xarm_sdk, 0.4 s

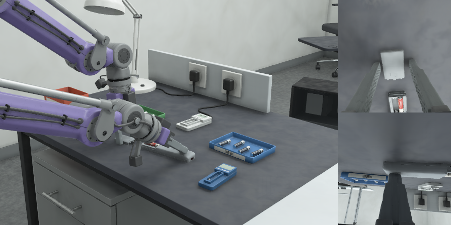R 591 481 31, 56 57 -60, -72 70 -1, 0. L 432 608 13, 9 -6 -99, 57 82 0, 50. Camera 563 -655 540, -1 94 -34, 100 1 0
right.set_servo_cartesian([590.9, 480.8, 31.2, -179.5, 53.4, -133.8])
right.set_gripper_position(0)
left.set_servo_cartesian([431.7, 608.1, 13.2, 179.7, 6.2, 145.0])
left.set_gripper_position(531)

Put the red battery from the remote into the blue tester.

right.set_servo_cartesian([592.2, 481.4, 20.4, -179.7, 52.0, -134.1])
right.set_gripper_position(5)
left.set_servo_cartesian([436.3, 606.1, 31.9, 179.9, 6.6, 145.0])
left.set_gripper_position(106)
